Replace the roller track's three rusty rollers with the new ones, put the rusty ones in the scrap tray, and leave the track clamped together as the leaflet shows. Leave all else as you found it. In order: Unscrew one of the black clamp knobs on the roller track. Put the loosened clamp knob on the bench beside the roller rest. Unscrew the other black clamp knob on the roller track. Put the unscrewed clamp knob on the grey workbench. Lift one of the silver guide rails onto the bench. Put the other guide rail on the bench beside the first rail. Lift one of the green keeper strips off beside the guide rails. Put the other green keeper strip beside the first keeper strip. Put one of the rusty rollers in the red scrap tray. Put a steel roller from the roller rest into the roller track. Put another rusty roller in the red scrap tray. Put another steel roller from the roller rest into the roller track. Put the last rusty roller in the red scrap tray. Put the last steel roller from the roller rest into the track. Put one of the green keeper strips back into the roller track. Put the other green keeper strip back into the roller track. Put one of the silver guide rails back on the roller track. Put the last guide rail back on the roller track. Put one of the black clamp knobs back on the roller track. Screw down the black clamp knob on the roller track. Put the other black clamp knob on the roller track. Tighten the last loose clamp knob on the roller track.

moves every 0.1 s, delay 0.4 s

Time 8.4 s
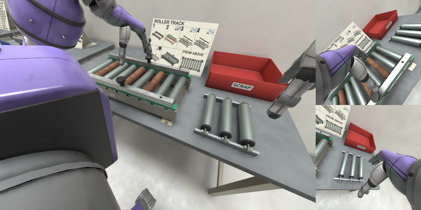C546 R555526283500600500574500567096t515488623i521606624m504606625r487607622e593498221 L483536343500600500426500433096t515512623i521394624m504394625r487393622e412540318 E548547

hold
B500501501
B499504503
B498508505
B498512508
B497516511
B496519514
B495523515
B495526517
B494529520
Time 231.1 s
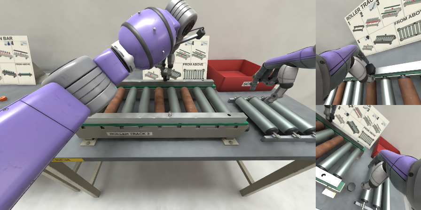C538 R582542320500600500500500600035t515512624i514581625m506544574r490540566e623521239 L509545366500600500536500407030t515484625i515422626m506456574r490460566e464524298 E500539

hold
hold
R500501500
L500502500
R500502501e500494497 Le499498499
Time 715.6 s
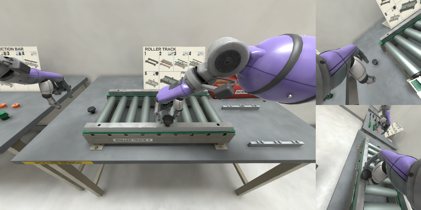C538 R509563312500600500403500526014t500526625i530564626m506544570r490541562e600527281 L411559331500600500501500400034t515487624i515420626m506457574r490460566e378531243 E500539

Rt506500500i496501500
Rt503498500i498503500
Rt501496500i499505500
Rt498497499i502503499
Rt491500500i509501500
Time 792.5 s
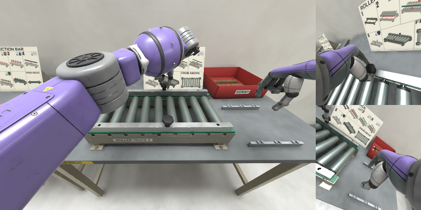C538 R590550321500600500499500600036t515512624i515582626m507544574r490541566e626526235 L508563371500600500565500424021t516479624i515430626m506456570r490458561e472523297 E500539

Lt496481498i504517496
Lt499481498i501517496
Lt495496500i504504500
Lt495500500i503501500
Lt495502500i503498500
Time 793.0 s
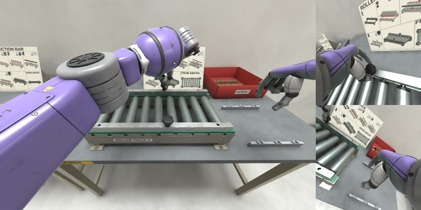C539 R587553318500600500500500600036t515512624i515582626m507544574r490541566e622528231 L505565369500600500564500423018t506477624i525432626m506456570r490458561e469526294 E500539

Lt498503500i500497500
Lt506507500i494493500
Lt516509500i486492500
Lt520507500i481494500
Lt516503500i486498500
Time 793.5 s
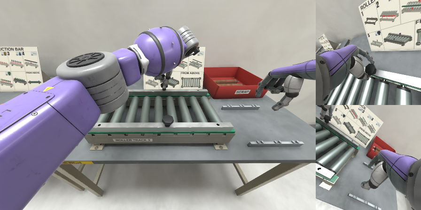C539 R587553318500600500500500600036t515512624i515582626m507544574r490541566e622528231 L505565369500600500564500423013t496474624i534435626m506456570r490458561e469526294 E500539

Lt508495499i493506499
Lt503487498i500513498
Lt501484497i502516497
Lt497486497i502514497
Lt496486498i502514497
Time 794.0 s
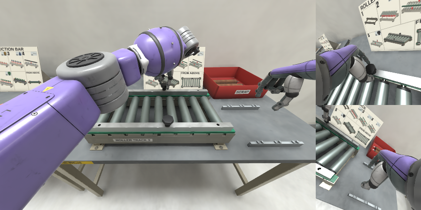C538 R590550321500600500499500600036t515512624i515582626m507544574r490541566e626526235 L508563371500600500565500424027t515482625i516426626m506456570r490458561e472523297 E500539

Lt495486498i504514497
Lt494485497i505514496
Lt494483497i507515496
Lt494482497i506516496
Lt495481498i504517496
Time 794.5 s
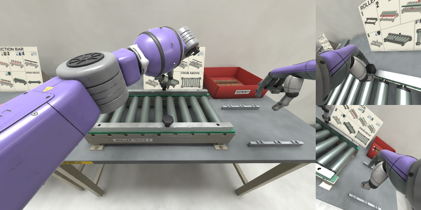C539 R587553318500600500500500600036t515512624i515582626m507544574r490541566e622528231 L505565369500600500564500423021t515479624i515431625m506456570r490458561e469526294 E500539

Lt498481498i502517496
Lt500482498i499517496
Lt496498500i504503500
Lt495502500i504499500
L499501500t496504500i502497500
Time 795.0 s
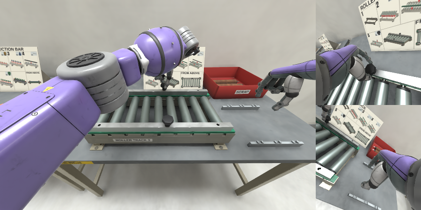C539 R587553318500600500500500600036t515512624i515582626m507544574r490541566e622528231 L505565369500600500564500423016t503475624i528433626m506456570r490458561e469526294 E500539

Lt502506500i497494500
Lt512508500i489492500
Lt519508500i482493500
Lt518506500i483495500
Lt511499499i490502499
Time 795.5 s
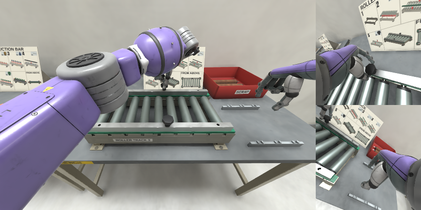C538 R590550321500600500499500600036t515512624i515582626m507544574r490541566e626526235 L507563371500600500565500424015t496475624i535434626m506456570r490458561e472523297 E500539

Lt505490499i498510499
Lt501484498i501516498
Lt497485498i502515498
L500500500i502514497
Lt496486497i504514496
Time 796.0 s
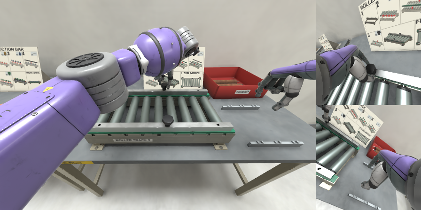C538 R590550321500600500499500600036t515512624i515582626m507544574r490541566e626526235 L508563371500600500565500424025t517482624i514427625m506456570r490458561e472523297 E500539

Lt495485497i505514496
Lt494484497i506515496
Lt494483497i505516496
Lt495482498i504516496
Lt497481498i503517496
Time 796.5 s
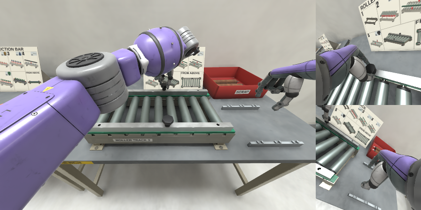C539 R587553318500600500500500600036t515512624i515582626m507544574r490541566e622528231 L505565369500600501564500423021t514479624i517431626m506456570r490458561e469526294 E500539

Lt499481498i501517496
Lt495496500i504504500
Lt495500500i503501500
Lt495503500i503499500
Lt499505500i499497500
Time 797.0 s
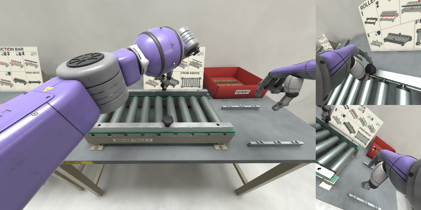C539 R587553318500600500500500600036t515512624i515582626m507544574r490541566e622528231 L505565369500600500564500423014t502474624i530434626m506456570r490458561e469526294 E500539

Lt508508500i492493500
Lt517508500i484492500
Lt520507500i482494500
Lt514501499i487499499
Lt507493499i495507499
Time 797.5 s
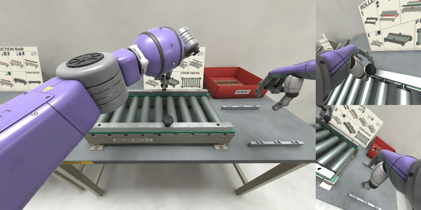C538 R590550321500600500499500600036t515512624i515582626m507544574r490541566e626526235 L508563371500600500565500424016t496476624i534433626m506456570r490458561e472523297 E500539

Lt502486498i500514498
Lt501484498i502516498
Lt497486498i502514497
Lt496486497i503514496
Lt495485497i505514496
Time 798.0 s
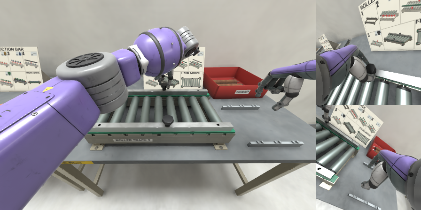C538 R590550321500600500499500600036t515512624i515582626m507544574r490541566e626526235 L508563371500600500565500424023t517480624i515429625m506456570r490458561e472523297 E500539

Lt494484497i506514496
Lt494483497i506515496
Lt495482498i505516496
Lt496481498i503517496
Li501517496
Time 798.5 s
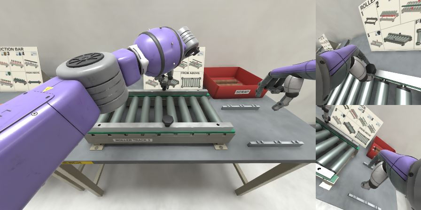C539 R587553318500600500500500600036t515512624i515582626m507544574r490541566e622528231 L505565369500600500564500423021t513479624i518431626m506456570r490458561e469526294 E500539

Lt501483498i499517496
Lt495499500i504502500
Lt494502500i504499500
Lt497504500i502497500
Lt504507500i495494500
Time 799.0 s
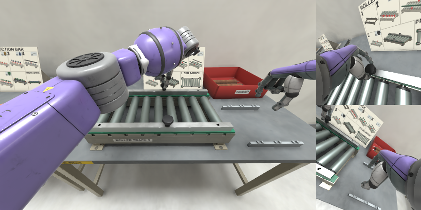C539 R587553318500600500500500600036t515512624i515582626m507544574r490541566e622528231 L505565369500600500564500423013t501473624i530435626m506456570r490458561e469526294 E500539

Lt514509500i487492500
Lt519508500i481493500
Lt517504500i485497500
Lt510496499i492504499
Lt504488498i499512498
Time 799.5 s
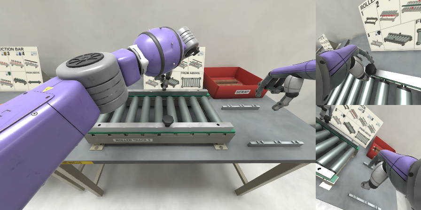C538 R590550321500600500499500600036t515512624i515582626m507544574r490541566e626526235 L508563371500600500565500424019t499477625i532431626m506456570r490458561e472523297 E500539

Lt501484497i502516497
Lt497486498
Li502514497
Lt495486498i503514497
Lt495485497i505514496
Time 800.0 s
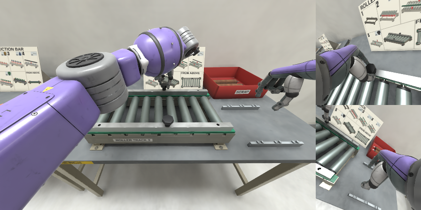C538 R590550321500600500499500600036t515512624i515582626m507544574r490541566e626526235 L508563371500600500565500424022t517480624i515430625m506456570r490458561e472523297 E500539

Lt494484497i506515496
Lt494482497i506516496
Lt495481498i504516496
Lt497481498i502517496
Lt499482498
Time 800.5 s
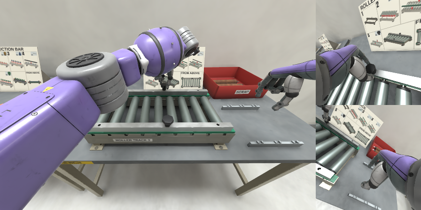C539 R587553318500600500500500600036t515512624i515582626m507544574r490541566e622528231 L505565369500600500564500423021t512479624i519431626m506456570r490458561e469526294 E500539

Lt495497500i504504500
Lt494501500i504500500
Lt496503500i504499500
Lt501505500i499496500
Lt510508500i490493500
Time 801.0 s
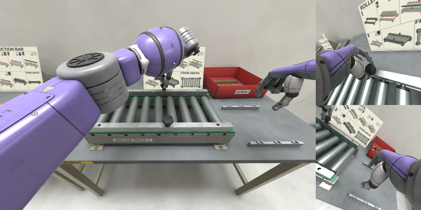C539 R587553318500600500500500600036t515512624i515582626m507544574r490541566e622528231 L505565369500600500564500423012t500472624i531435626m506456570r490458561e469526294 E500539

Lt518508500i483492500
Lt519506500i482494500
Lt513500499i489501499
Lt506492499i496509499
Lt501486498i501515498
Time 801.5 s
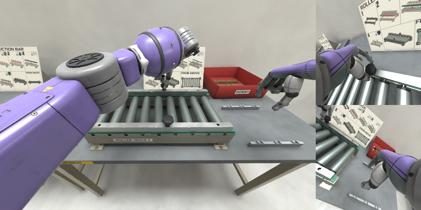C538 R590550321500600500499500600036t515512624i515582626m507544574r490541566e626526235 L508563371500600500565500424021t502479625i529430626m506456570r490458561e472523297 E500539

Lt497485498i502515498
Li502514497
Lt496486497i503514496
Lt495485497i504514496
Lt494484497i506515496
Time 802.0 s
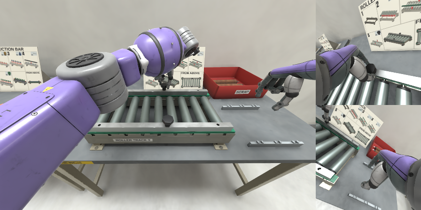C538 R590550321500600500499500600036t515512624i515582626m507544574r490541566e626526235 L508563371500600500565500424021t517479624i515430626m506456570r490458561e472523297 E500539

Lt494483497i506515496
Lt495482498i506516496
Lt497481498i504517496
Lt498481498i501517496
Lt495496500i504504500
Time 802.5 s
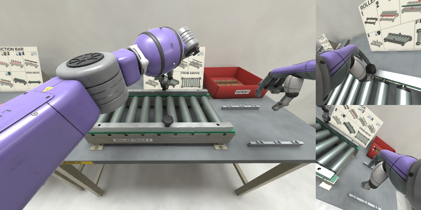C539 R587553318500600500500500600036t515512624i515582626m507544574r490541566e622528231 L505565369500600500564500423020t510478624i520431626m506456570r490458561e469526294 E500539

Lt495500500i503501500
Lt495503500i504499500
Lt499504500i501497500
Lt506507500i494494500
Lt515508500i485492500
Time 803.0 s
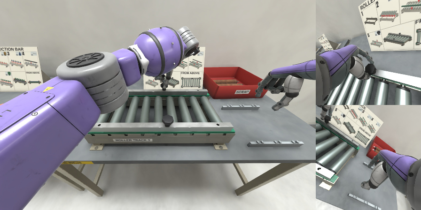C539 R587553318500600500500500600036t515512624i515582626m507544574r490541566e622528231 L505565369500600500564500423012t499473624i532435626m506456570r490458561e469526294 E500539

Lt519507500i481494500
Lt516503500i486498500
Lt509495499i494506499
Lt503487498i500513498
Lt500484497i501516497
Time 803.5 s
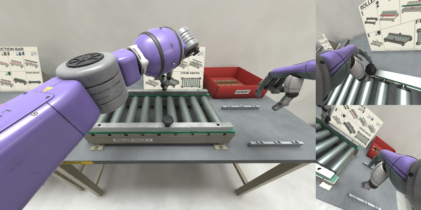C538 R590550321500600500499500600036t515512624i515582626m507544574r490541566e626526235 L508563371500600500565500424024t506480625i525428626m506456570r490458561e472523297 E500539

Lt497486497i502514497
Lt496486498
Lt495486497i504514496
Lt494485497i505515496
Lt494484497i507515496
Lt494482497i506516496
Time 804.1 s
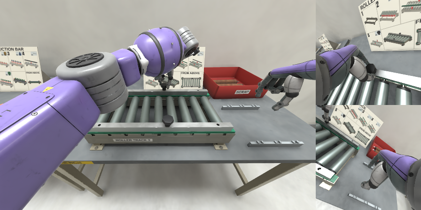C538 R590550321500600500499500600036t515512624i515582626m507544574r490541566e626526235 L508563371500600500565500424021t517479624i514430626m507456570r490458561e472523297 E500539

Lt495481498i504517496
L500500500t498481498i502517496
Lt500482498i499517496
Lt496498500i504503500
Lt495502500i503499500
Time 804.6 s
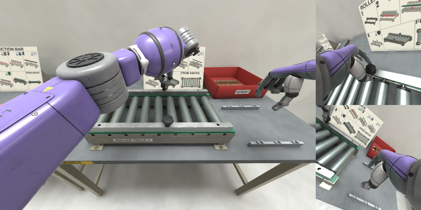C539 R587553318500600500500500600036t515512624i515582626m507544574r490541566e622528231 L505565369500600500564500423019t507477624i524432626m506456570r490458561e469526294 E500539

Lt496504500i502498500
Lt503506500i497494500
Lt512508500i489492500
Lt519508500i482492500
Lt518506500i483495500
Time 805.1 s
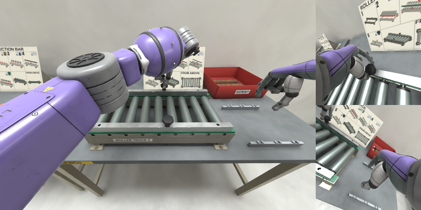C539 R587553318500600500500500600036t515512624i515582626m507544574r490541566e622528231 L505565369500600500564500423012t497473624i534436626m506456570r490458561e469526294 E500539

Lt511499500i490502500
Lt505490499i498511499
Lt501484498i501516498
Lt497485498i502515497
hold
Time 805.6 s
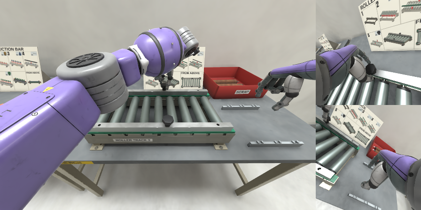C538 R590550321500600500499500600036t515512624i515582626m507544574r490541566e626526235 L508563371500600500565500424027t513482624i518426626m506456570r490458561e472523297 E500539

Lt496486497i504514496
Lt495485497i505515496
Lt494484497i506515496
Lt494483497i506516496
Lt495482498i505517496
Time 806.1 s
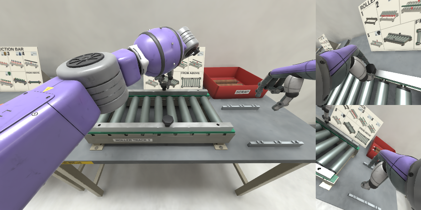C539 R587553318500600500500500600036t515512624i515582626m507544574r490541566e622528231 L505565369500600500564500423021t516479625i515430626m507456570r490458561e469526294 E500539

Lt497481498i503517496
Lt499482498i500517496
Lt495496500i503504500
Lt495500500i503501500
Lt495502500i503499500
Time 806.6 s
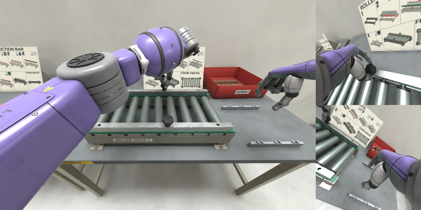C539 R587553318500600500500500600036t515512624i515582626m507544574r490541566e622528231 L505565369500600500564500423017t504476624i527433626m506456570r490458561e469526294 E500539

Lt500505500i500496499
Lt508508500i492493499
Lt517509500i485492500
Lt520507500i482494500
Lt514502499i487499500
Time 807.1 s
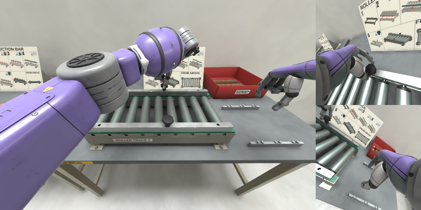C538 R590550321500600500499500600036t515512624i515582626m507544574r490541566e626526235 L508563371500600500565500424014t495474624i534435626m506456570r490458561e472523297 E500539

Lt507493499i495507499
Lt502486498i500514498
Lt501484498i502516498
Lt497486497i502514497
Lt496486498i503514497
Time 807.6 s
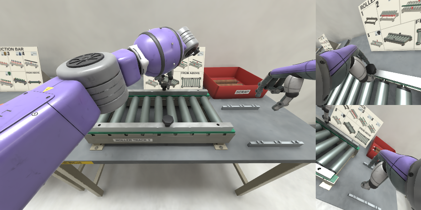C538 R590550321500600500499500600036t515512624i515582626m507544574r490541566e626526235 L508563371500600500565500424026t517482624i515427625m506456570r490458561e472523297 E500539

L500501500t495486497i505514496
Lt494485497i506515496
Lt494483497i506515496
Lt495482498i505516496
Lt496481498i503517496
Lt498481498i501517496
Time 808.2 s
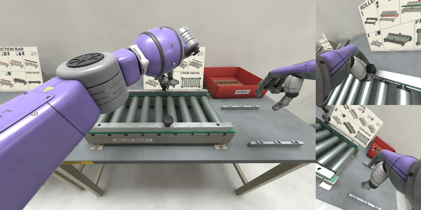C539 R587553318500600500500500600036t515512624i515582626m507544574r490541566e622528231 L505565369500600501564500423021t514479625i517431626m506456570r490458561e469526294 E500539

Li498517496
Lt495499500i503502500
Lt495503500i503499500
Lt497504500i501497500
Lt504507500i495494500
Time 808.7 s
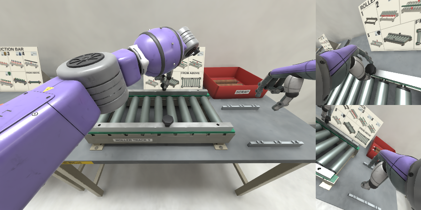C539 R587553318500600500500500600036t515512624i515582626m507544574r490541566e622528231 L505565369500600500564500423014t501474624i530434626m506456570r490458561e469526294 E500539

Lt513509500i487492500
Lt520508500i482493500
Lt517504500i485497500
Lt510497499i492504499
Lt504489498i499512498
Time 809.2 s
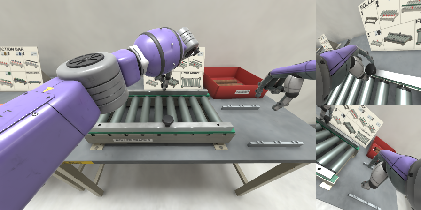C538 R590550321500600500499500600036t515512624i515582626m507544574r490541566e626526235 L508563371500600500565500424016t496476624i533433626m506456570r490458561e472523297 E500539

Lt501484497i501516497
Lt497486498i502514497
Li502514497
Lt496486498i504514497
Lt495485498i506515497
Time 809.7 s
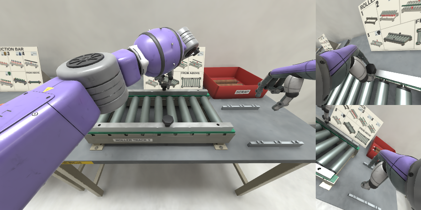C538 R590550321500600500499500600036t515512624i515582626m507544574r490541566e626526235 L508563371500600500565500424023t517480624i515429625m506456570r490458561e472523297 E500539

Lt494484497i507515496
Lt494483497i506516496
Lt495482498i503517496
Lt497482498i501517496
Lt499482498i499517496
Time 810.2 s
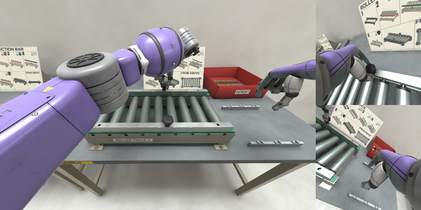C539 R587553318500600500500500600036t515512624i515582626m507544574r490541566e622528231 L505565369500600500564500423021t512479625i519431626m506456570r490458561e469526294 E500539

Lt495497500i504504500
Lt495501500i504500500
Lt496503500i503499499
Lt501506500i498496499
Lt510508500i491493500
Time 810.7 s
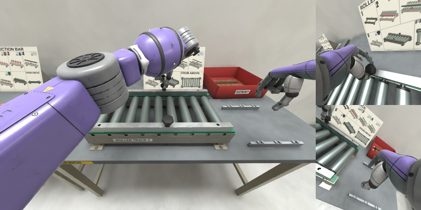C539 R587553318500600500500500600036t515512624i515582626m507544574r490541566e622528231 L505565369500600500564500423012t500472624i531435626m506456570r490458561e469526294 E500539

Lt518509500i483492500
Lt519506500i482494500
Lt513500500i489501500
Lt506491499i496509499
Lt502485498i501515498
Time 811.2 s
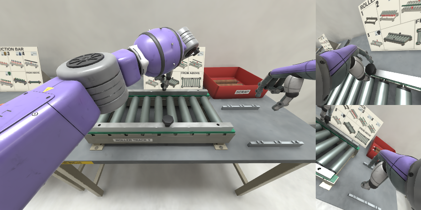C538 R590550321500600500499500600036t515512624i515582626m507544574r490541566e626526235 L508563371500600500565500424021t502479625i529430626m506456570r490458561e472523297 E500539

Lt497485497i502515497
hold
Lt496486497i504514497
Lt495486497i505514496
Lt494485497i506515496
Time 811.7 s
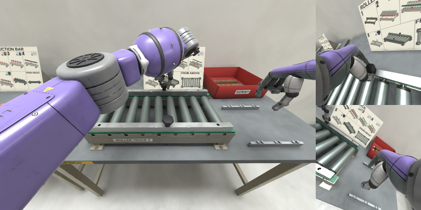C538 R590550321500600500499500600036t515512624i515582626m507544574r490541566e626526235 L508563371500600500565500424021t517479624i515430625m507456570r490458561e472523297 E500539

Lt494483497i505516496
Lt495482498i505516496
Lt497481498i503517496
Lt499482498i501517496
Lt495496500i504504500
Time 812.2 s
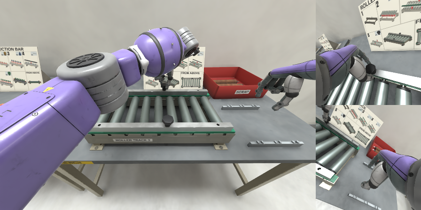C539 R587553318500600500500500600036t515512624i515582626m507544574r490541566e622528231 L505566369500600500564500423020t510478624i521431626m506456570r490458561e469526294 E500539

Lt495500500i503501500
Lt495502500i503499500
Lt498504500i500497500
Lt506507500i494494500
Lt515509500i486492500
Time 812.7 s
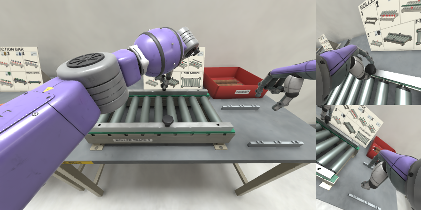C539 R587553318500600500500500600036t515512624i515582626m507544574r490541566e622528231 L505565369500600500564500423012t499473624i533435626m506456570r490458561e469526294 E500539

Lt520507500i481493500
Lt516503500i486498500
Lt508495499i493505499
Lt503487498i500513498
Lt501484497i502516497
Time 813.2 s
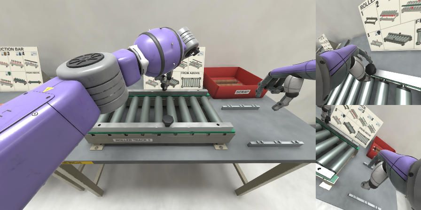C538 R590550321500600500499500600036t515512624i515582626m507544574r490541566e626526235 L508563371500600500565500424024t506481625i525428626m506456570r490458561e472523297 E500539

Lt497486497
Lt496486498i502514497
Lt495486498i504514497
Lt494485497i505515496
Lt494484497i506515496
